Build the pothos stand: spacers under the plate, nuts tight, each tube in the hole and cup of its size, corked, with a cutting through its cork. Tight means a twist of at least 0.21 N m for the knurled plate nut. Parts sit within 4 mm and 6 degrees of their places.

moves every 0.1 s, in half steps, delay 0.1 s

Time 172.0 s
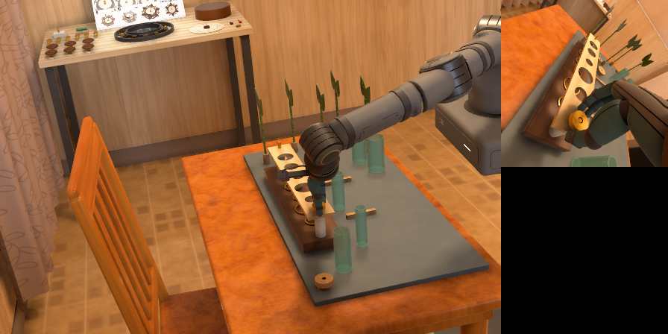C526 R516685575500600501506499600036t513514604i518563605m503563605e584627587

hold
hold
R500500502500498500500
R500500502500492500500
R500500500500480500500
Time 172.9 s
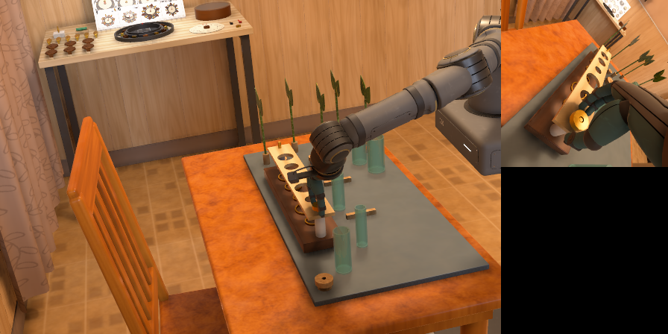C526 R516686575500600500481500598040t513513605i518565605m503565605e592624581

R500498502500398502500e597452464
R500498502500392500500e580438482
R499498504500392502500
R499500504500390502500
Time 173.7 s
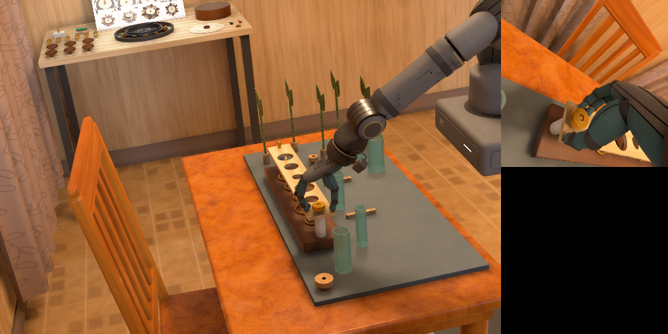C526 R516686576501600500401501513040t513513605i518565605m503565605e607597581

R500498498498408500500
R498498498498412500500t499500500i500500501m500501501
R498498498498412500500
R496498499498410498500
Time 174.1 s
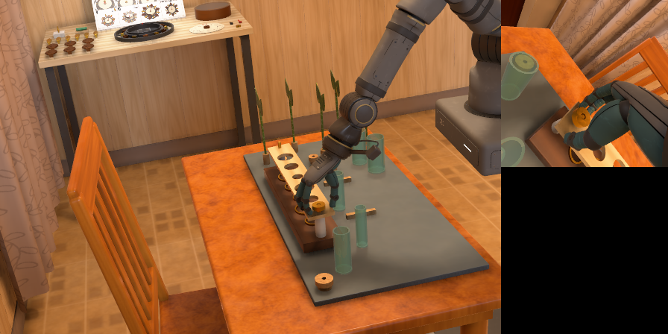C526 R516686576500600501408500460041t513513605i518566605m503566605e589582607

R496496499498408498500i500499500
R494496501497402496500
R493494504498396498500t498502500
R491494506496392499500
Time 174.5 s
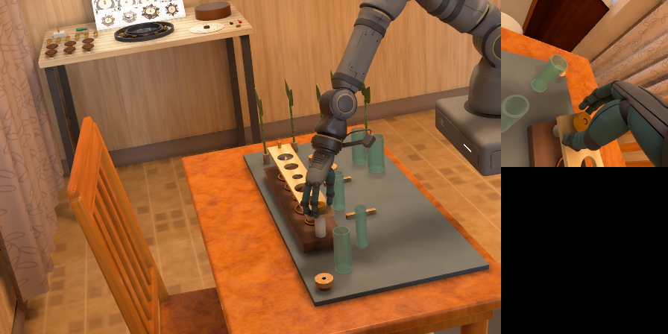C526 R517686574500600501444501417042t513512605i518566606m503566606e575586634

R493496507496392499500t500501500
R495500507497394496500
R497502505499398496500
R499504504500410498500
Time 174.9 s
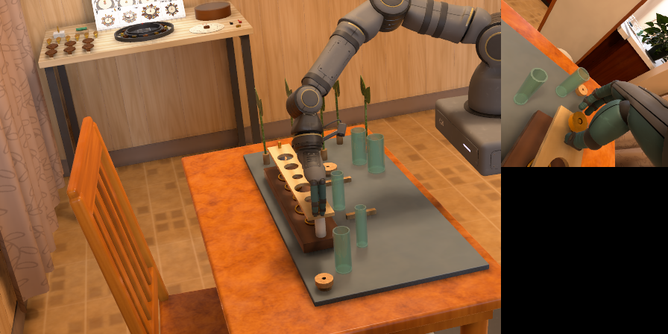C526 R515685575499600500505500400040t512513605i518565606m503566606e566604648

R501502504500424498500
R501502504500444500500
R500500502500462500500
R500500500500480500500
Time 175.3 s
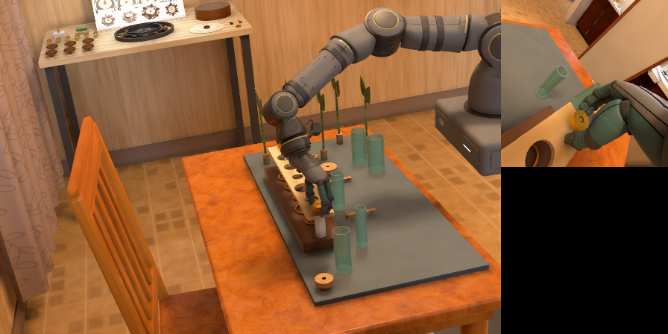C526 R515685575500600500547500412040t513513605i518565606m503566606e562616640

hold
R500500502
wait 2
Rt500502500i500497500m500497500
Rt500505500i500494500m500494500
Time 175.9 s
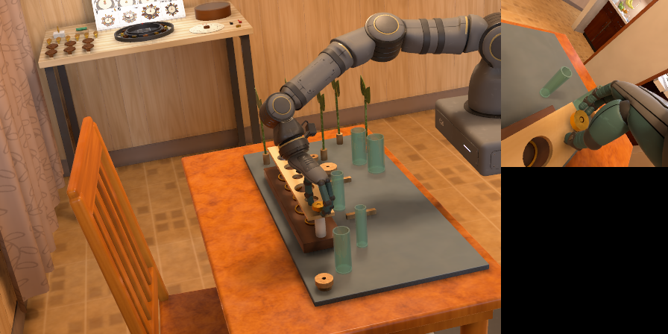C526 R515685575500600500552500415040t513513605i518565606m503566606e562618637

Rt500505500
Rt500505500i500494500m500494500
Rt500505500i500494500m500494500
Rt500505500i500494500m500494500
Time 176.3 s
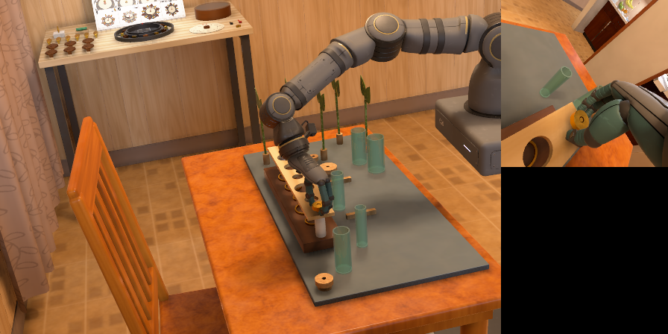C526 R515685575500600500552500415029t513518605i518559606m503560606e562618637

Rt500505500i500499500m500494500
Ri500500499m500499499
Rt500504499i500494499m500498499
Rt500508498i500490498m501497498
Ri500491498
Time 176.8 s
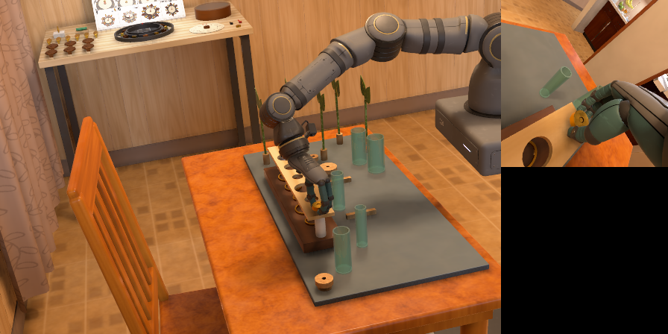C526 R515685575500600500552500415022t513522605i518557606m503556606e562618637

R500498502500504500500m500496499
R500498502500510500500t501509498i499491498m500496499
R500498502500520500500t501510497
R500498502500532500500t501511497
R500498502500544500500i499491497
